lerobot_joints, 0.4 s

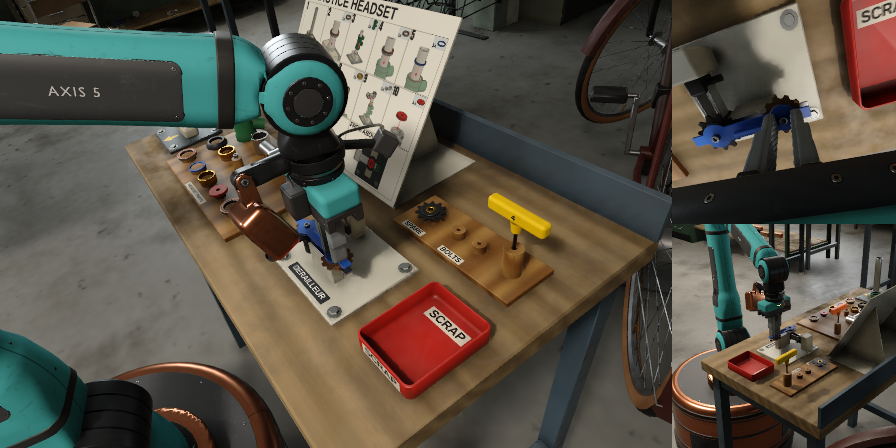R joints -2 -16 123 0 73 166, 476 18 882, 0 0 -100, 28 -96 0, 15. Camera 444 -429 1291, 7 77 -64, 96 -22 -15
{"j1.pos": -2.4, "j2.pos": -16.3, "j3.pos": 123.3, "j4.pos": 0.0, "j5.pos": 72.9, "j6.pos": 166.1, "grip.pos": 14}

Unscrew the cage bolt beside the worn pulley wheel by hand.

{"j1.pos": -2.4, "j2.pos": -16.3, "j3.pos": 123.2, "j4.pos": 0.0, "j5.pos": 73.0, "j6.pos": 136.9, "grip.pos": 0}
